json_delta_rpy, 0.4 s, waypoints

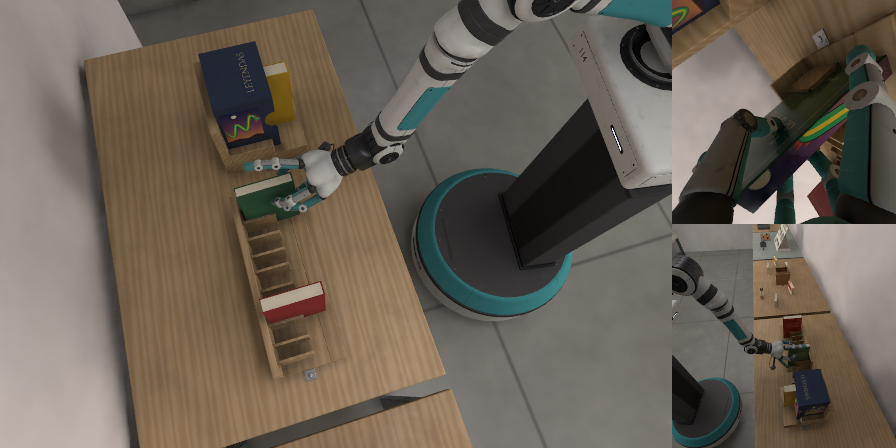R 780 65 135, 89 15 -42, -16 99 0, 17, tips 0 -17 145, 99 -32 140, 7 14 144, -7 14 145, -98 -32 140. Base. Camera 724 473 1039, -6 -34 -94, -99 14 2

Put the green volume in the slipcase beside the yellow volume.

{"arm": {"position": {"x": -61.8, "y": -8.7, "z": 29.6}, "rotation": {"roll": 0.0, "pitch": -0.9, "yaw": -0.5}, "grip": 0.01, "thumb": {"thumb_x": 0.0, "thumb_y": 28.5, "thumb_z": -21.8}, "index": {"index_x": -7.0, "index_y": 2.0, "index_z": 4.0}, "middle": {"middle_x": -9.0, "middle_y": -24.0, "middle_z": -16.0}, "ring": {"ring_x": 9.0, "ring_y": -25.0, "ring_z": -17.0}, "little": {"little_x": 9.2, "little_y": 3.2, "little_z": 5.4}}, "base": {"forward": 0.1, "left": 0.1, "turn_left": 0.0}}
